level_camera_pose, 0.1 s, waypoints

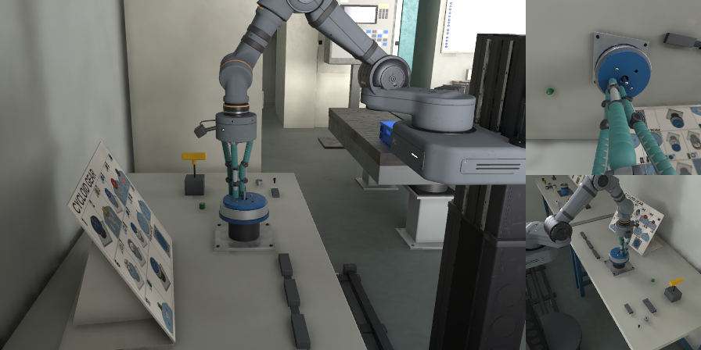R -61 411 1171, 0 100 0, 81 0 -58, 13. Base. Camera 532, 0 30 95, 100 -2 0
R485603543500600500581500442013 B500500500

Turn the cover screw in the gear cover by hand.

R485603543500600500593500463013 B500501500
